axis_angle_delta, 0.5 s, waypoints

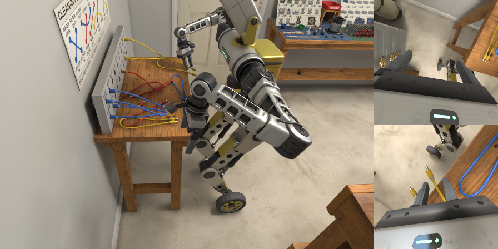R 198 -389 833, -26 26 -93, 71 71 0, 35. L 337 380 1012, 20 0 -98, 0 -100 0, 110. Base. Camera 442 920 1590, -14 -71 -69, -99 15 4

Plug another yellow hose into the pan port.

right position: -1.0 -0.3 -0.3; rotation: 0.16 0.19 0.97 14.6; gripper: 3.2
left position: 0.0 0.0 0.0
